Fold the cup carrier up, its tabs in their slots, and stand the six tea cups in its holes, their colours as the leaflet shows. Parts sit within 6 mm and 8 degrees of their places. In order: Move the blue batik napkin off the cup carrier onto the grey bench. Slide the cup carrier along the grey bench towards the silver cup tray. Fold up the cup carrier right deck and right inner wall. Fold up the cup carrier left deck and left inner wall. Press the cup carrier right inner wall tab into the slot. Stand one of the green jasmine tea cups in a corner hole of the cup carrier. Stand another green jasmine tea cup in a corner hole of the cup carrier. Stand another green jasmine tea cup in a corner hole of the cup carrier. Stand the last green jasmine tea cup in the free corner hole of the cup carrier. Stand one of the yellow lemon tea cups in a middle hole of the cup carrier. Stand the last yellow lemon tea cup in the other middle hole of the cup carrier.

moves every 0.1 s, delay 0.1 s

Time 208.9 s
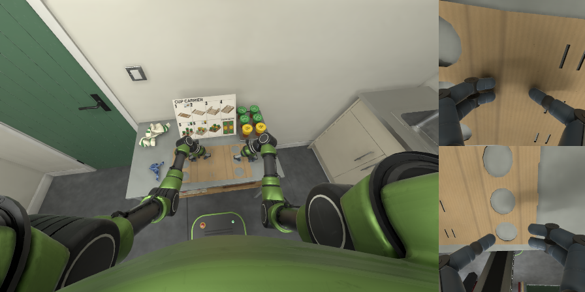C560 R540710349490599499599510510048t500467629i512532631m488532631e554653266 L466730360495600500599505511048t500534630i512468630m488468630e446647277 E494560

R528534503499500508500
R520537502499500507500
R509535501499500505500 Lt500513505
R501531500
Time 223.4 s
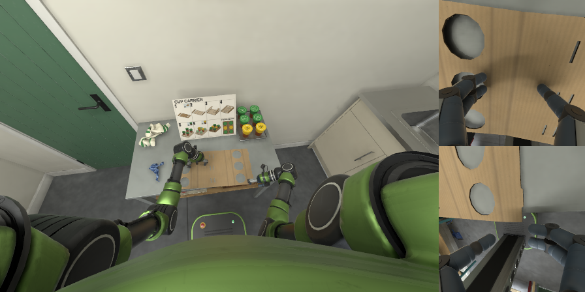C560 R553725314463593496592537508048t500467629i512532631m488532631e550653247 L463725347489599500599511511084t500551646i512450647m488450647e445652260 E494560

R502514500 L500508484t500498501
R500515499500499498500
R498515499500500498500
R492511499500500498500
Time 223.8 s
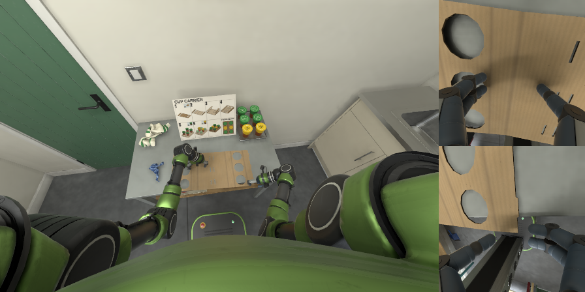C560 R554730315465593496593536509048t500467629i512532631m488532631e550653248 L463725344489599500599511511083t500551646i512450647m488450647e444652258 E494560

R488505498
R485501498
R484499498
R484500499
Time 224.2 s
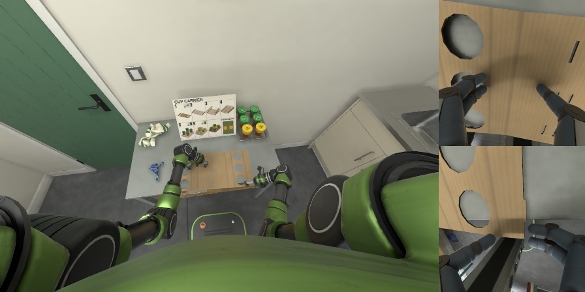C560 R550732314466594496594534508048t500467629i512532631m488532631e550653247 L463725344489599500599511510083t500551646i512450647m488450647e444652258 E494560

R484499498
R489495498500500499500
R494490499501500497500 Lt500500501
R498487500501500496500
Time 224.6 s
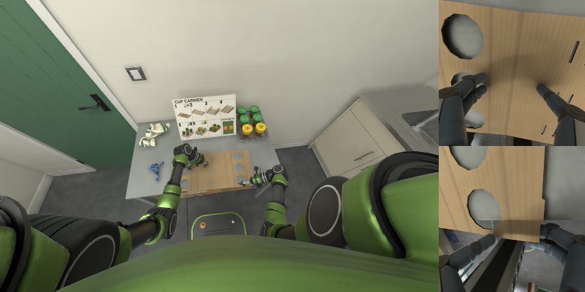C560 R545731314467594497594533509048t500467629i512532631m488532631e549653243 L463725344489599500599511510083t500551646i512450647m488450647e444652258 E494560

R499487500501500496500
R499490499 Lt500499500
Lt500499500
Lt500499500
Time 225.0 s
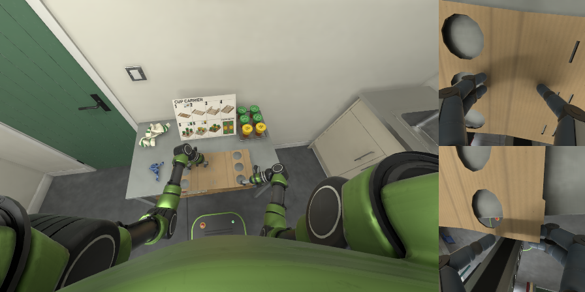C560 R545727314471596497595529509048t500467629i512532631m488532631e548652241 L463726344489599500599511510083t500551645i512450647m488450647e445652258 E494560

Lt500500501
Lt500500501
hold
R500500504 L498508497
R499500512 L498508501
R498499520 L497508506
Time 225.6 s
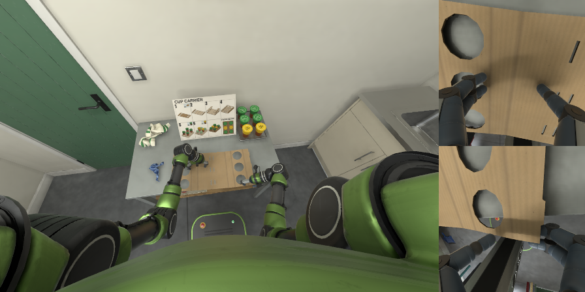C560 R545727315471596497595530509048t500467629i512532631m488532631e548653241 L463726344489599500599511510084t500551645i512450647m488450647e445652258 E494560

R497499524 L497508511
R497499526 L496508515
R496498529 L496508516
R496498532500500499500 L495508517
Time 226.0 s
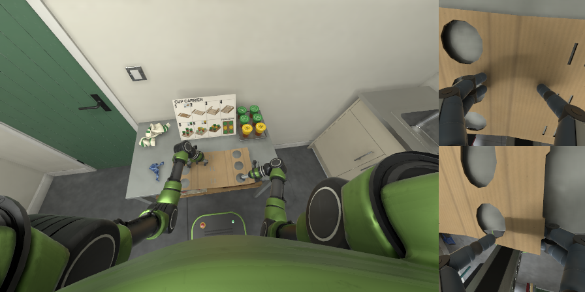C560 R544727324471596497595529509048t500467629i512532631m488532631e552653250 L462726349490599499599511508084t500551645i512450647m488450647e445651264 E494560

R496498534 L495508517
R495497536 L495508517500499504500
R495497536 L495508517
R495497536500500499500 L495508518
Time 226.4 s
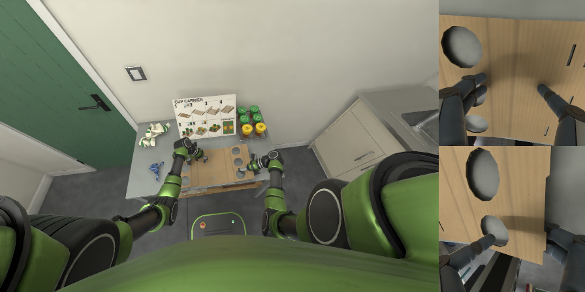C560 R542726336471596497595529509048t500467629i512532631m488532631e554653260 L461726355490599499599510508084t500552645i512450647m488450647e445649270 E494560

R495497536 L495508518
R495497531 L496509513t500499501
R496496523 L497511503
R497496513m500500499 L498512497
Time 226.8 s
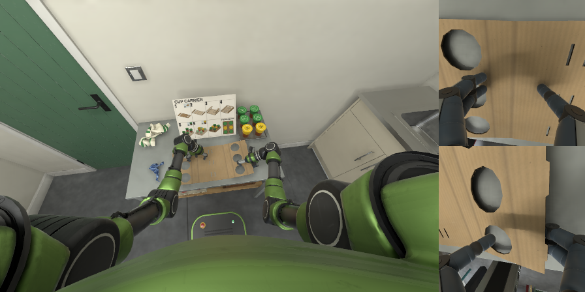C560 R541725346472596497596528509048t500467629i512532631m488532631e556652268 L461726359490599499599510508084t500552645i512450647m488450647e445647275 E494560

R498497506 L499512494
Lt500499501
hold
Rm500499500
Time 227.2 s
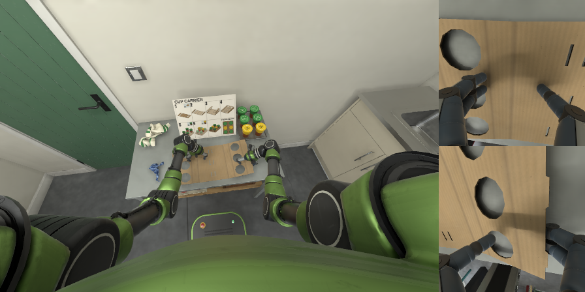C560 R541724348472596497596528509048t500467629i512532631m488533630e556652271 L461726359490600500599510509083t500551645i512450647m488450647e445648274 E494560

L498511495
R500498501
R500493506500497499500
R499487511500494497500m500499500
R496480510501494494500 Lt500500502
R491475506501496491500m500499500
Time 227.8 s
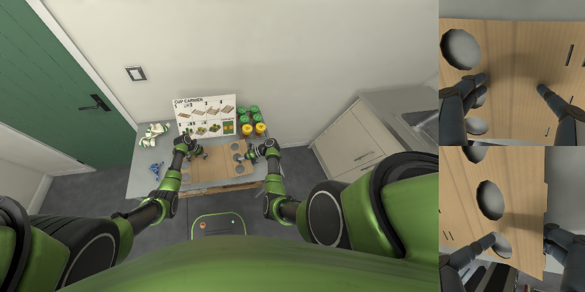C560 R541723350473596496596527512048t500467629i512532631m488532630e557651272 L461726359490600500599510509083t500551645i512450647m488450647e445648274 E494560

R485472501502498487500
R481471498503499483500m500499500
R477473496503500480500
R475476496503500479500 L498512495t500500501
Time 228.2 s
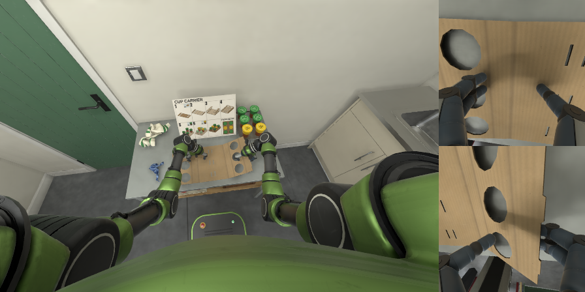C560 R536713351490600498598510516048t500467629i512532631m488532631e553652269 L461726359490600500599509509083t500551646i512450647m488450647e445648274 E494560

R481484497502500485500
hold
hold
hold
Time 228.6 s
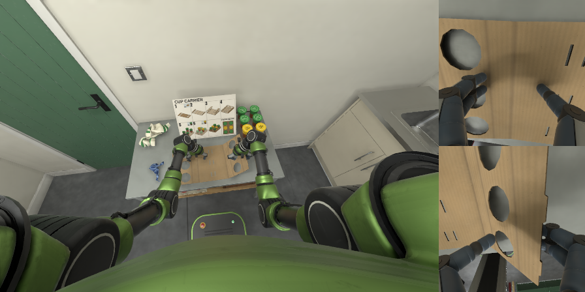C560 R531707350507600501599493516048t500467629i512532631m488532631e552652267 L461726359491600500599509509084t500551646i512450647m488450647e445648274 E494560

hold
Lt500500501
Lt500500501
R499501501 Lt500501500
Lt500501500
Lt500501500
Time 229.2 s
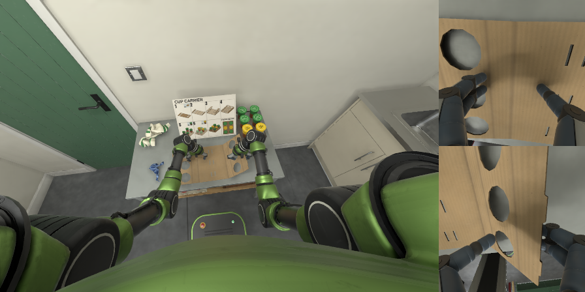C560 R531708350507600501599493516048t500467629i512532631m488532631e552652267 L461726359491600500599509509084t500551646i512450647m488450647e445648274 E494560

Lt500500501
R500500500 Lt500500501
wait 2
R509511501499500506500
R518522503498500513500
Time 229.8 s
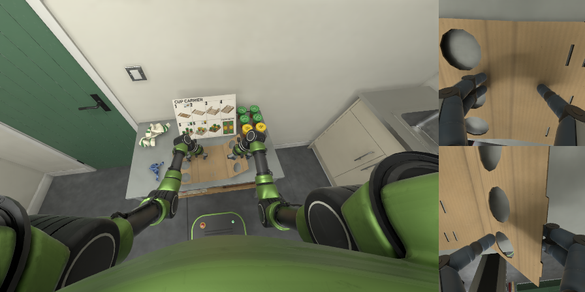C560 R531708351506600501599494516048t500467629i512532631m488532631e552652267 L461726359490600500599510509084t500551645i512450647m488450647e445648274 E494560

R523532504498500517500
R522535504498500517500 Lt500499501
R518535502498500515500
R513532502498500512500
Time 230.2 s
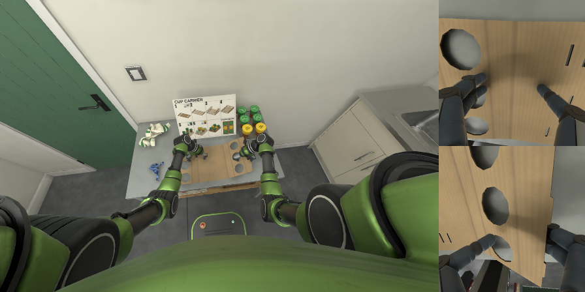C560 R538720352485599497598515516048t500467629i512532631m488532631e555652272 L461726359490600500599510509084t500551645i512450647m488450647e445648274 E494560

R508529500499500508500m500501500
R505525501500500503500
R503519500501500493500
R501512500503500483500 Lt500500502
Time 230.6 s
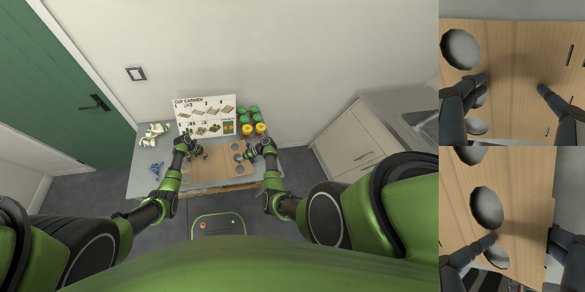C560 R541729352480598496597520516048t500467629i512532631m488532631e556651276 L461726359490600500599510509083t500551645i512450647m488450647e445648274 E494560

R500509499504500477500
R499507499504500474500m500499500
R499505499504500475500
R498503499504500476500t500499503
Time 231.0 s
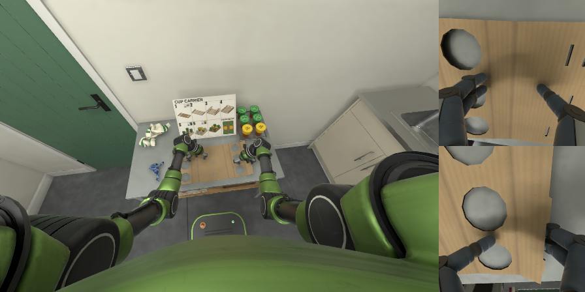C560 R541731353503600500599497516048t500468627i512533632m488533632e554651273 L461726360490600500599510509084t500552646i512450647m488450647e445648275 E494560

R497501499504500478500i500498498m500498498
R496500499503501479500t500497505
R497501499502501484500t500496506i500497497m500497497
Rt500494506i500496497m500496497
